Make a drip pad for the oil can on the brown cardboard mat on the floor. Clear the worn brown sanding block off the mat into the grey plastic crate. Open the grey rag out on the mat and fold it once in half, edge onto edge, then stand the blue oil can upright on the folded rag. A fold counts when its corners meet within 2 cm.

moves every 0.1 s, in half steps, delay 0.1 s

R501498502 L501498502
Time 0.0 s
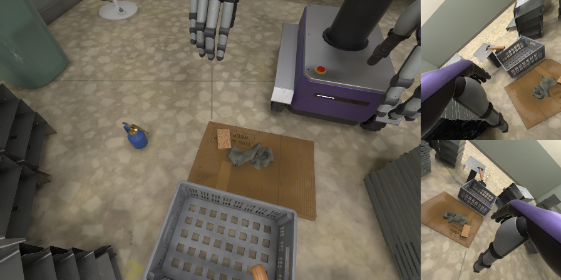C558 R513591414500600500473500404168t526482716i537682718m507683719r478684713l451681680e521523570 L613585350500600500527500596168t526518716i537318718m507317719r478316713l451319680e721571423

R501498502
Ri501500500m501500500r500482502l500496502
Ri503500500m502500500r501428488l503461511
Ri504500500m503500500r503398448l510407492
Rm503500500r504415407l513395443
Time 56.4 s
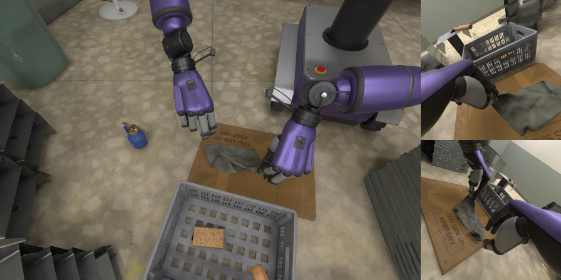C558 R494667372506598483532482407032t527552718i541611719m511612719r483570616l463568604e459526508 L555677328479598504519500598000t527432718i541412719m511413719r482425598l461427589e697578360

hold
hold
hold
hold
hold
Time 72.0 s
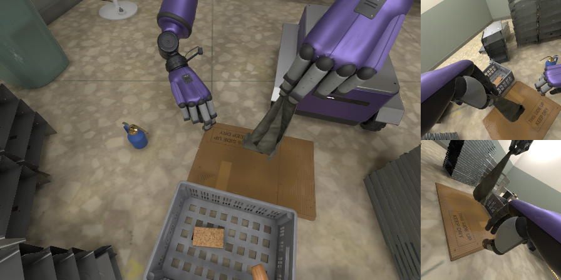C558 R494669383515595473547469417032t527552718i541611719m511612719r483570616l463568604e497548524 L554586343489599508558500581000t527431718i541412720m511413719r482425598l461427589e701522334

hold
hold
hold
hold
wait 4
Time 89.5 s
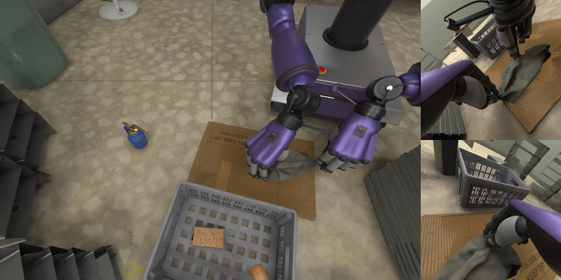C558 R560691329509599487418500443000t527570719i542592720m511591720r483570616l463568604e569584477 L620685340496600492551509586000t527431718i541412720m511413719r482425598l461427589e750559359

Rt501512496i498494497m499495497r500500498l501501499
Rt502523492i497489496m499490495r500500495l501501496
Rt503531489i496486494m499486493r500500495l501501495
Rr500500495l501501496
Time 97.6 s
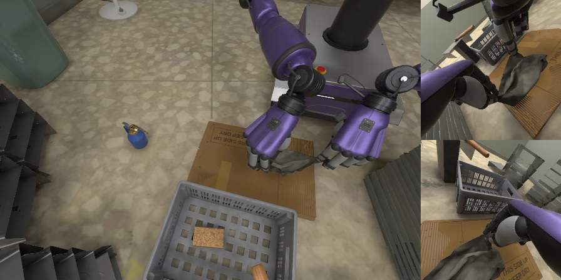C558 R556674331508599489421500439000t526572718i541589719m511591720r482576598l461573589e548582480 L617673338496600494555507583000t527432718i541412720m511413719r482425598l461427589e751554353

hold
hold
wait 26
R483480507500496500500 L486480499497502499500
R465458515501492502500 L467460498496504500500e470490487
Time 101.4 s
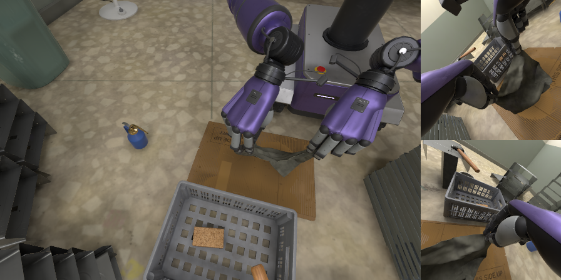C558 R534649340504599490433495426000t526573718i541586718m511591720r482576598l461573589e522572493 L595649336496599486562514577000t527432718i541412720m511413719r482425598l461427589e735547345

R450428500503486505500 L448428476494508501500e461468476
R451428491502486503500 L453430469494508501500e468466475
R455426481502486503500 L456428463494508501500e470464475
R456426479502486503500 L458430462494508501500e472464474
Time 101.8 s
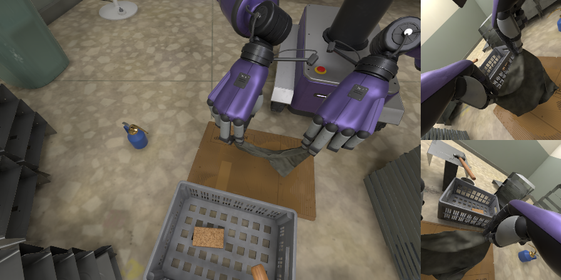C558 R523634340501600491442493419000t526573718i542586718m511591720r482576598l461573589e507564494 L584634331495598481567517573000t527432718i541412720m511413719r482425598l461427589e727540340

R459428479503488505500 L458430462494508501500e473464476
R459430479502488503500 L459430463494506501500e474464478
R461434480502488503500 L462434464494506501500e475466480
R465442483499490503500 L466444468494506501500e480470484
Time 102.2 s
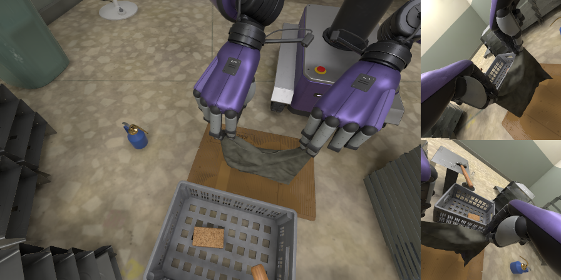C558 R514620336498600492451492413000t526573718i542586719m511591720r482576598l461573589e495557489 L575620322495597477571520568000t527432718i541412720m511413719r482425598l461427589e721532334

R474454487499492503500 L475456475495504503500e485478490
R482466492499494503500 L481464483495504503500
R490480494 L490480490
L498494497
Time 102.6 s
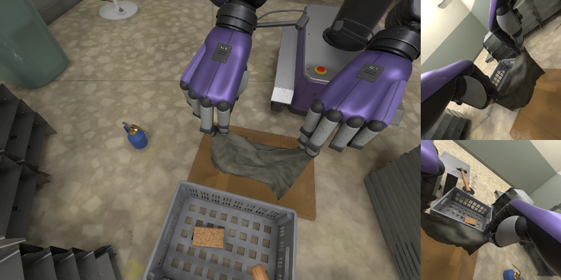C558 R508610333497600493457492410000t526573718i542586719m511591720r482576598l461573589e488550486 L569610316494596474573522565000t526432718i541412720m511413719r482425598l461427589e717525331

hold
Rt502521492i497492497m499488494l501500500
R501496502t502514496i498496499m500491496r500500499l500500499
Rt502513496m500492496
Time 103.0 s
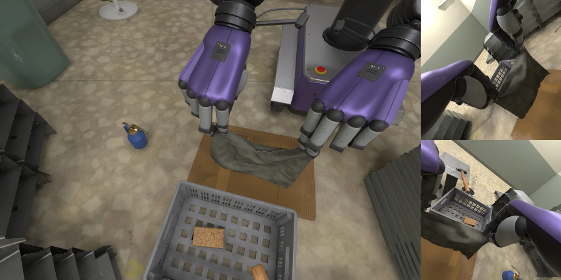C558 R508609332496600492457492410000t526573718i542587719m511591720r482576598l461573589e488550486 L568609316493596473573523564000t526432718i541412719m511413719r482425598l461427589e717525331

Rl501500500
R501498502
Rr499500500
hold
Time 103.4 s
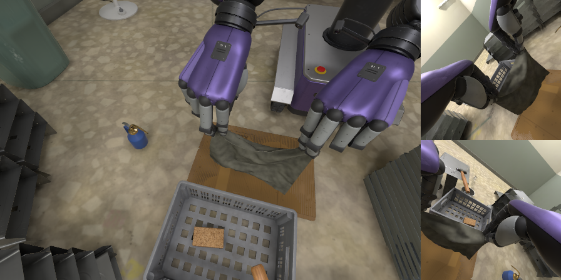C558 R508609332496600492457492410000t526573718i541588719m511591720r483576597l461574588e488550486 L568609316493596473573523564000t526431718i541412719m511413719r482425598l461427589e717525331

hold
hold
hold
hold
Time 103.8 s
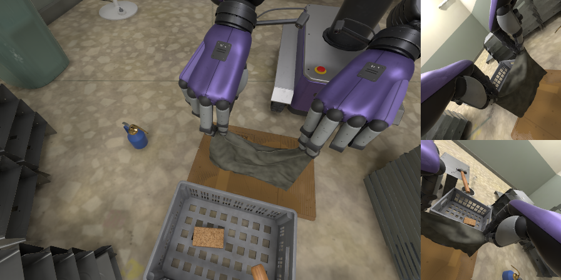C558 R508609332496600492457491410000t526573718i541588719m512591720r482576597l461574588e488550487 L568609316493596473573523564000t526431718i541412720m511413719r482425598l461427589e717525331

hold
hold
hold
hold
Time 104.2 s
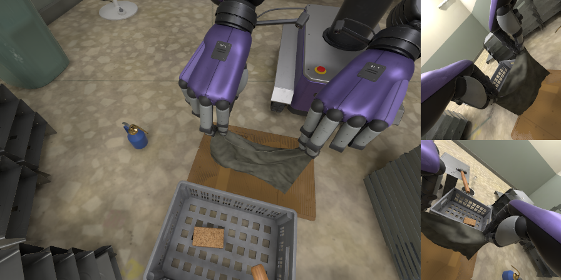C558 R508609332496600492457492410000t527573718i541588719m512591720r482576597l461574588e488550486 L568609316493596473573523564000t526431718i541412720m511413719r482425598l461427589e717525331

hold
hold
hold
hold
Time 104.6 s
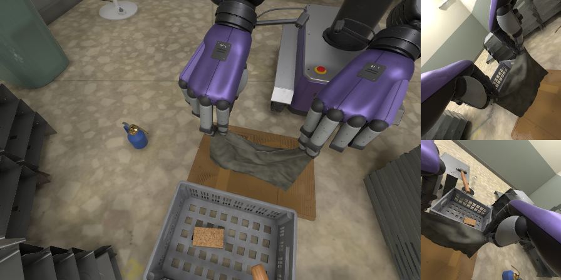C558 R508609332496600492457491410000t527573718i541588719m512592720r482576597l461574588e488550486 L568609316493596473573523564000t526431718i541412719m511413719r482425598l461427589e717525331

hold
hold
hold
hold
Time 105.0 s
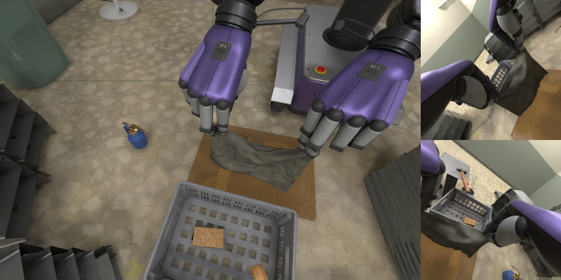C558 R508609332496600492457492410000t527573718i541588719m512592720r482576597l461574588e488550486 L568609316493596473573523564000t526431718i541412720m511413719r482425598l461427589e717525331

hold
hold
hold
hold
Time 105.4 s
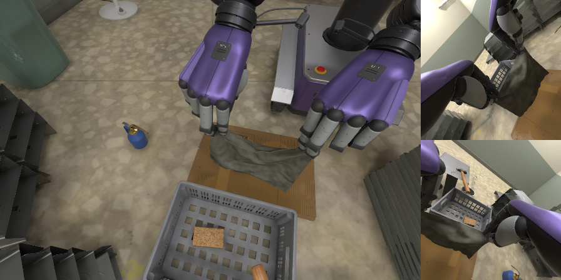C558 R508609332496600492457491410000t527573718i541588719m512592720r482576597l461574588e488550486 L568609316493596473573523564000t526431718i541412720m511413719r482425598l461427589e717525331

hold
hold
hold
hold
hold
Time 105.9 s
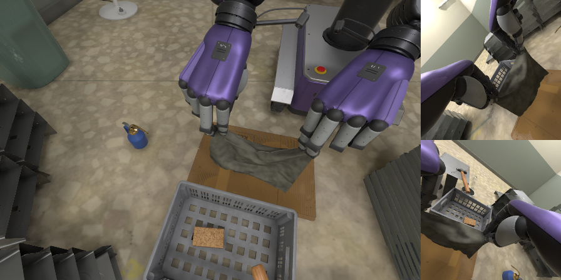C558 R508609332496600492457492410000t527573718i541588719m512592720r482576597l461574588e488550486 L568609316493596473573523564000t526431718i541412720m511413719r482425598l461427589e717525331

hold
hold
hold
hold
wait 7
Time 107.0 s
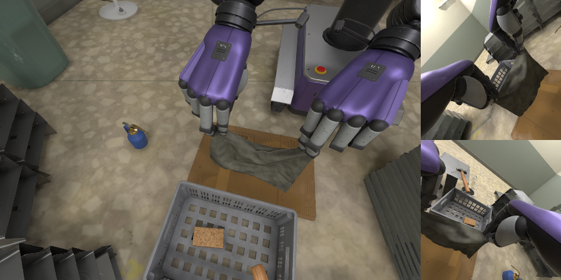C558 R508609332496600492457492410000t527573718i541588719m512592720r482576597l461574588e488550486 L568609316493596473573523564000t526431718i541412720m511413719r482425598l461427589e717525331

hold
hold
hold
hold
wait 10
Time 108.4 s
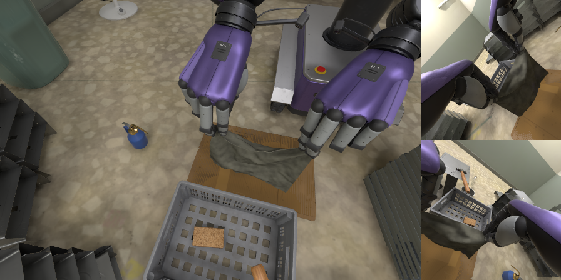C558 R508609332496600492457492410000t527573718i541588719m512592720r482576597l461574588e488550486 L568609316493596473573523564000t526431718i541412720m511413719r482425598l461427589e717525331

hold
hold
R493508479 L495510480
R483522457 L491524455
R479540445 L490542441502500499500e487504505
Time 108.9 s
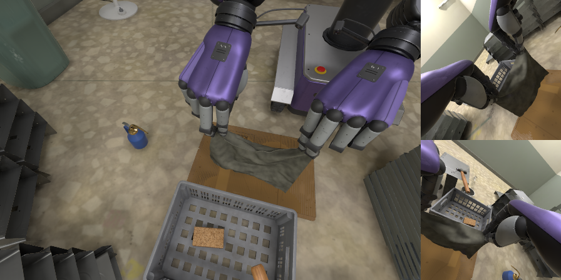C558 R507610331496600492457491410000t527573718i541588719m512592720r482576597l461574588e489551485 L568610314493596473573523564000t526431718i541412720m511413719r482425598l461427589e717525331

R481550453500498500500t501516494i498494497m499490495 L494550448502498499500e486508508
R490558483497496499500t501519494i498492497m499489495 L502558478503496501500e487524518
R501568518497494499500t502522492i498491496m498488494 L509568516504496500500e491538528
R508566543496494500500t502524491i497490496m498487493 L514566542503494501500e494546535
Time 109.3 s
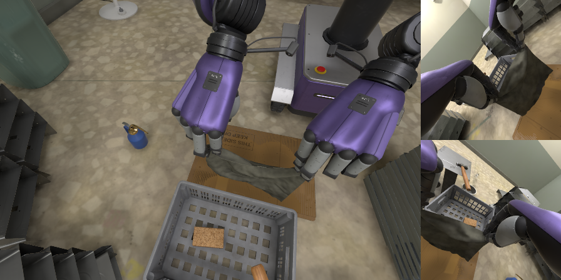C558 R504621322497600496458495409000t526573718i541588719m512591720r482576597l461574588e491553477 L567621304497597476573519566000t526431718i541412720m511413719r482425598l461427589e713526332

R512562555498496501500t502527490i497489496m498486493 L516562553502494499500e494546535
R516558562500494500500t503527490m499485493 L517558559504494495500e490542535
R517558564503492498500 L518556561508492493500e483536535
R514556563503492498500t503524491i496490496m499486493 L516552562508492493500e483532535
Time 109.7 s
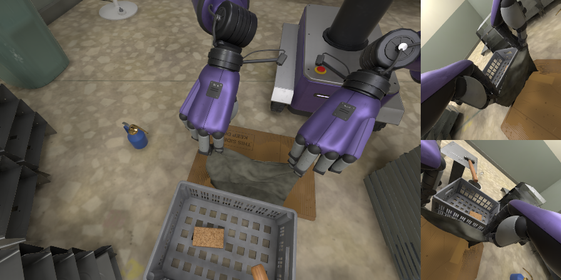C558 R506635332498600496463495407000t526574718i542587719m511591720r482576597l461574588e492554487 L570635315499598480570514570000t527431718i541412720m511413719r482425598l461427589e713535339

R514554563503492498500t503527489i496489495m499485492 L517552564508494493500e485532534
R517556564506492499500 L516554562508494493500e486534536
R517556564506494499500t503527490 L517554559508494493500e486532536
R517552564505494497500 L516554562507494496500e486530536
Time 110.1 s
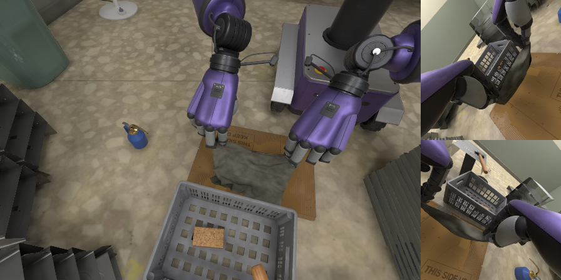C558 R510647346499600498469498405000t526573718i542587719m511591720r482576597l461574588e491552498 L574647328505599486567507574000t527431718i541412720m511413719r482425598l461427589e711541345

R517554564505492497500 L517552564507494496500
R517554564506492499500t502525491i497490496m498487493 L517554564508494493500e491540546
R517554564506494499500t502527490i496489496m498485493 L517554559508494493500e499556564
R516552562505494497500 L516552562508494493500e506568581
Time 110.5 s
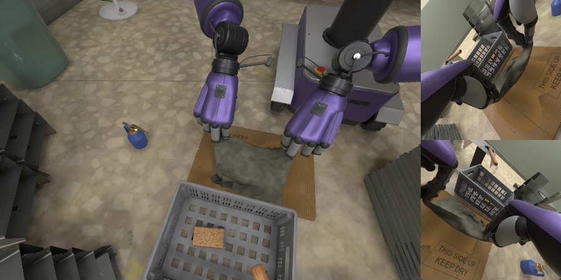C558 R513659360500600502474502403000t526573718i542587719m511591720r482576597l461574588e491550506 L578659342508599492563501578000t527431718i541412720m511413719r482425598l461427589e709549353

R516554562505494497500t502521492i497491496m499488494 L517552564507494496500e504558578
R517554564506492499500t502517494i498493497m499490495 L516554562507492496500
R517554564506490499500t502520494i498492497m499489495 L517554559508490493500
R516552562506490499500t502522492i498491497m499488494 L518554561506492494500
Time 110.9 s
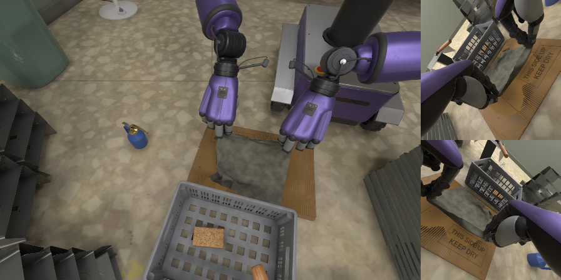C558 R517671373501600506479506402000t526573718i541588719m511591720r482576597l461574588e492549512 L581671355513599500559492581000t527431718i541412720m511413719r482425598l461427589e709560368

R516554562t503525491i497489496m499487493 L516552562505496497500
R517550559503496498500t503527489i497488495m499485492 L516548557503498498500e502532556
R517544555 L515544551502498499500e503530558
R510534543502498499500 L513534543502496499500
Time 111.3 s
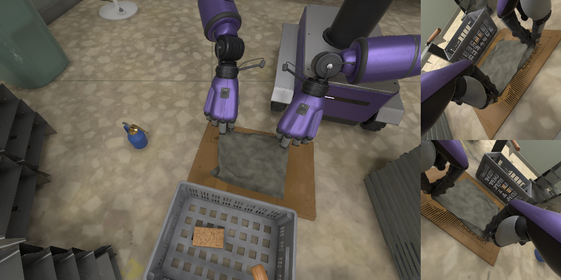C558 R521683386501600509485509402000t526574718i542587719m510591720r482576597l461574588e493549517 L585683368517598506555486582000t527431718i541412720m511413719r482425598l461427589e708566379

R510524531502498499500t503527490 L510524531502498499500
R504512516502498499500t503524491i496490496m500487493 L503510517
Rt503527490i496489496m500486493 L501504506
R500498500t503524491i496490496m499487493
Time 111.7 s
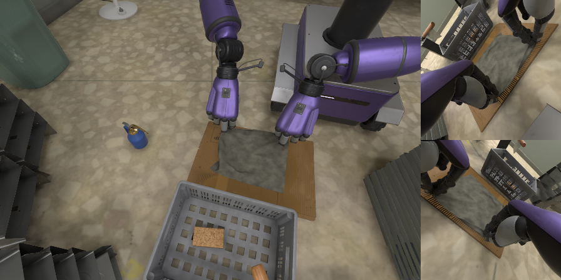C558 R523688393502599510487510401000t526574718i542587719m511591720r482576597l461574588e495549520 L587689375518598507553484583000t527431718i541412720m511413719r482425598l461427589e708569385

Rt501518494i498492497m499489495
Rt501513496i498495498m499492496
L500498500500498500500
hold
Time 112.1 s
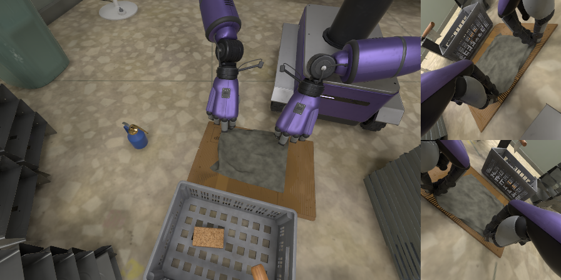C558 R523689393502599510487511401000t527573718i542588719m511591720r482576597l461574588e495549520 L587689375518598507554484583000t527431718i541412720m511413719r482425598l461427589e708569385

R499498498 L501498502
hold
hold
hold
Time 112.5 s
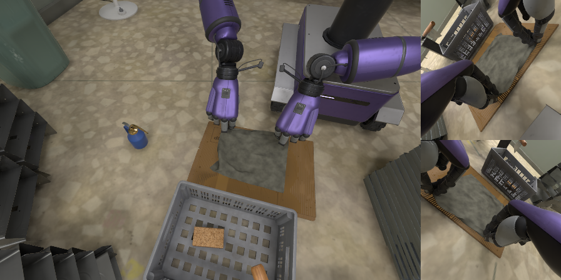C558 R523688393502599510487511401000t527573718i541588720m511591721r482576597l461574588e495549520 L587689375518598508553484583000t527431718i541412720m511413719r482425598l461427589e708569385

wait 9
R497476495498502501500e491496491 L498476492498502501500
R495454487498506501500e487492493 L497452483497504502500
R491440475498508501500t501514495i498494497 L492438470497504502500
R493446467500506500500t501517494i498492497m499490495 L491444464498504501500
